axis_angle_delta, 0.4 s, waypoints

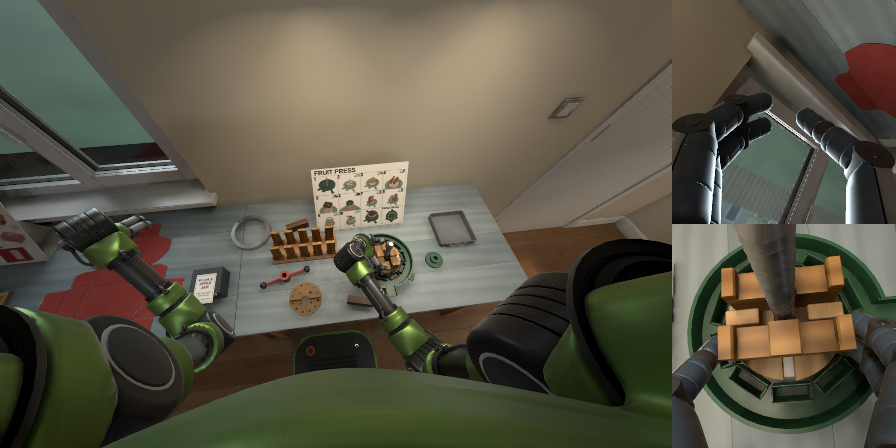R 434 -209 131, 1 -62 -79, -100 -1 0, 98, tips 0 -56 145, 12 58 147, -12 59 147. L 504 565 347, 69 8 -71, -50 77 -39, 20, tips 0 19 146, 12 -18 147, -12 -17 146. Base. Head -6 59. Camera 100 -6 950, 51 -5 -86, -10 -99 0

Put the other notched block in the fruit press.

right position: 0.0 0.0 -0.6; rotation: -0.59 0.80 0.11 0.1; gripper: 8.3; thumb: 0.0 2.9 -0.1; index: 0.0 -2.6 0.0; middle: 0.0 -2.4 0.1
left position: 0.0 0.0 0.0; thumb: 0.0 0.0 -0.1; index: 0.0 0.0 -0.1; middle: 0.0 0.0 0.0
base: 0.0 0.0 0.0
